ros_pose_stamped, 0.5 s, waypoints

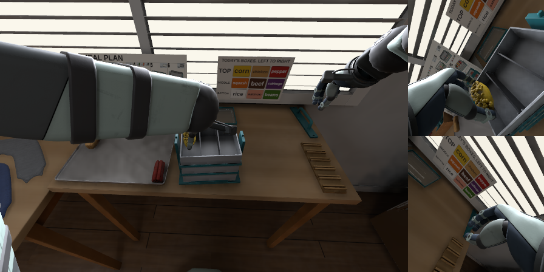R 541 -301 236, 0 -1 -100, 99 -10 1, 12, tips 12 27 104, 20 52 105, 5 52 105, -8 34 56. L 472 58 163, -2 17 -98, -100 -9 1, 45, tips 13 -1 105, 13 -79 106, 5 -37 52, -8 -36 47. Base. Head 3 46. Camera 135 2 513, 69 3 -72, 5 -100 0
right_pose: {position: {x: 0.5411, y: -0.3009, z: 0.2356}, orientation: {x: 0.742, y: 0.671, z: 0.000, w: 0.003}}
right_gripper: {position: 0.0118}
right_thumb: {thumb_x: 0.0122, thumb_y: 0.0275, thumb_z: 0.1043}
right_index: {index_x: 0.0199, index_y: 0.0517, index_z: 0.1053}
right_middle: {middle_x: 0.0055, middle_y: 0.0521, middle_z: 0.1050}
right_ring: {ring_x: -0.0081, ring_y: 0.0337, ring_z: 0.0555}
left_pose: {position: {x: 0.4724, y: 0.0583, z: 0.1627}, orientation: {x: -0.734, y: 0.673, z: 0.067, w: 0.056}}
left_gripper: {position: 0.0447}
left_thumb: {thumb_x: 0.0126, thumb_y: -0.0009, thumb_z: 0.1046}
left_index: {index_x: 0.0125, index_y: -0.0791, index_z: 0.1058}
left_middle: {middle_x: 0.0053, middle_y: -0.0374, middle_z: 0.0525}
left_ring: {ring_x: -0.0083, ring_y: -0.0359, ring_z: 0.0466}
base: {forward: 0.0000, left: 0.0000, turn_left: 0.000}
head: {pan: 0.046, tilt: 0.799}

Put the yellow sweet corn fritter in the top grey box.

right_pose: {position: {x: 0.5410, y: -0.3010, z: 0.2357}, orientation: {x: 0.742, y: 0.671, z: 0.000, w: 0.004}}
right_gripper: {position: 0.0117}
right_thumb: {thumb_x: 0.0122, thumb_y: 0.0277, thumb_z: 0.1043}
right_index: {index_x: 0.0199, index_y: 0.0512, index_z: 0.1053}
right_middle: {middle_x: 0.0055, middle_y: 0.0521, middle_z: 0.1049}
right_ring: {ring_x: -0.0082, ring_y: 0.0337, ring_z: 0.0556}
left_pose: {position: {x: 0.4699, y: 0.0569, z: 0.1517}, orientation: {x: -0.734, y: 0.673, z: 0.067, w: 0.056}}
left_gripper: {position: 0.0299}
left_thumb: {thumb_x: 0.0137, thumb_y: -0.0139, thumb_z: 0.1054}
left_index: {index_x: 0.0134, index_y: -0.0669, index_z: 0.1066}
left_middle: {middle_x: 0.0053, middle_y: -0.0374, middle_z: 0.0524}
left_ring: {ring_x: -0.0082, ring_y: -0.0355, ring_z: 0.0470}
